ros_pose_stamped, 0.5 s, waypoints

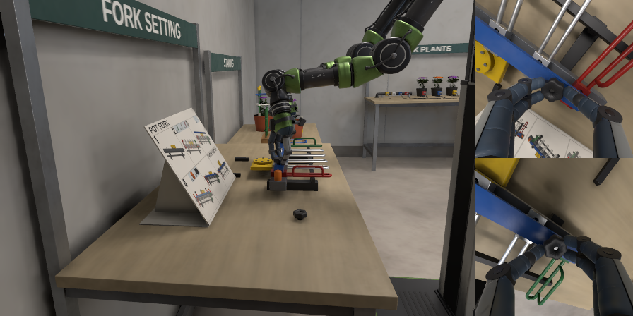R 599 -107 108, 11 -13 -98, 66 -73 18, 26, tips 0 -22 145, 12 22 146, -12 21 146. L 597 233 109, 8 -16 -98, -49 85 -18, 26, tips 0 22 144, 12 -21 146, -12 -21 146. Base. Camera 534 1370 396, 17 -95 -24, -99 -17 -4
right_pose: {position: {x: 0.5991, y: -0.1074, z: 0.1077}, orientation: {x: 0.931, y: 0.355, z: 0.029, w: 0.083}}
right_gripper: {position: 0.0260}
right_thumb: {thumb_x: 0.0000, thumb_y: -0.0216, thumb_z: 0.1445}
right_index: {index_x: 0.0115, index_y: 0.0222, index_z: 0.1464}
right_middle: {middle_x: -0.0115, middle_y: 0.0208, middle_z: 0.1460}
left_pose: {position: {x: 0.5970, y: 0.2335, z: 0.1087}, orientation: {x: -0.255, y: 0.962, z: -0.090, w: 0.020}}
left_gripper: {position: 0.0261}
left_thumb: {thumb_x: 0.0000, thumb_y: 0.0221, thumb_z: 0.1445}
left_index: {index_x: 0.0115, index_y: -0.0210, index_z: 0.1463}
left_middle: {middle_x: -0.0115, middle_y: -0.0213, middle_z: 0.1462}
base: {forward: 0.0000, left: 0.0000, turn_left: 0.000}

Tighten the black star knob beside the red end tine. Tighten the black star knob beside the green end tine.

right_pose: {position: {x: 0.6038, y: -0.1050, z: 0.1077}, orientation: {x: 0.964, y: -0.251, z: -0.022, w: 0.086}}
right_gripper: {position: 0.0113}
right_thumb: {thumb_x: 0.0000, thumb_y: -0.0126, thumb_z: 0.1425}
right_index: {index_x: 0.0115, index_y: 0.0141, index_z: 0.1444}
right_middle: {middle_x: -0.0115, middle_y: 0.0140, middle_z: 0.1440}
left_pose: {position: {x: 0.6008, y: 0.2343, z: 0.1087}, orientation: {x: 0.353, y: 0.932, z: -0.083, w: -0.030}}
left_gripper: {position: 0.0110}
left_thumb: {thumb_x: 0.0000, thumb_y: 0.0066, thumb_z: 0.1395}
left_index: {index_x: 0.0115, index_y: -0.0094, index_z: 0.1430}
left_middle: {middle_x: -0.0115, middle_y: -0.0083, middle_z: 0.1420}
base: {forward: 0.0001, left: 0.0000, turn_left: 0.000}
